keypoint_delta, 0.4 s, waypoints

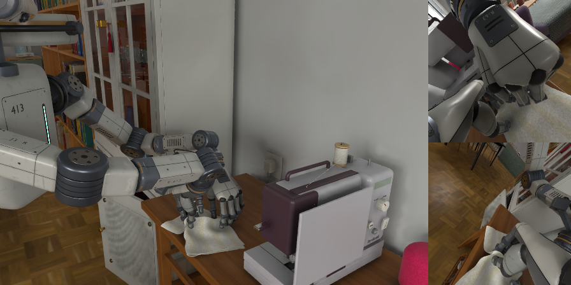R -67 476 788, 8 99 7, -52 -2 85, 0, tips 15 31 123, 21 46 124, 4 45 125, -13 47 122, -28 49 109. L 18 496 827, 0 100 -1, -51 1 86, 32, tips 16 -17 124, 21 -65 126, 4 -61 125, -12 -61 122, -28 -62 109. Camera 512, 0 32 95, 100 0 0

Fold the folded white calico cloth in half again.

R501500500499501501499501501t504530487i498482491m501492495r500500500l500500500 L502504503505500494496500509t499500500i500510499m500508500r500510500l501508500
